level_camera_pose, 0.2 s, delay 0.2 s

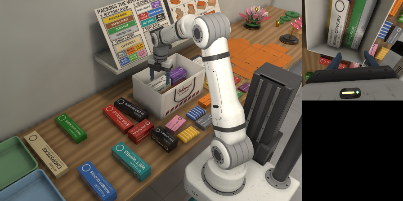R 43 775 1056, 0 100 0, 91 0 -41, 72. Base. Camera 986, 0 65 76, 100 0 0
R511694514500600500591500459072 B500500500

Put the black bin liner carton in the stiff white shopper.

R512695495500600500600500490072
